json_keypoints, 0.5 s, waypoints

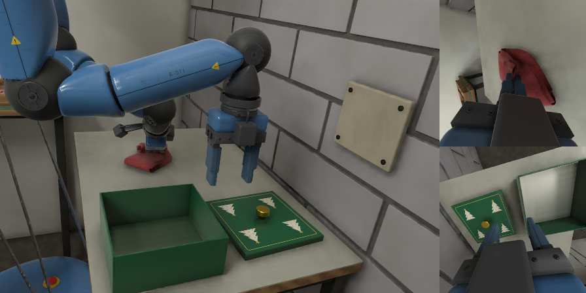R 439 -280 147, 0 -1 -100, -100 0 0, 60. L 373 96 46, 10 70 -71, -11 -70 -70, 8. Base. Camera 191 -798 437, 36 85 -38, 93 -35 12
{"right": {"points": [439.7, -279.1, 267.1, 479.5, -279.8, 147.0, 399.2, -279.8, 147.2]}, "left": {"points": [360.7, 12.1, 131.0, 371.2, 85.9, 35.9, 374.3, 105.5, 55.5]}, "base": [0.0, 0.0, 0.000]}

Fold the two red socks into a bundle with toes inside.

{"right": {"points": [439.9, -278.8, 267.3, 479.7, -279.4, 147.1, 399.4, -279.5, 147.4]}, "left": {"points": [359.4, 6.6, 127.2, 370.6, 81.1, 32.8, 373.5, 100.5, 52.5]}}
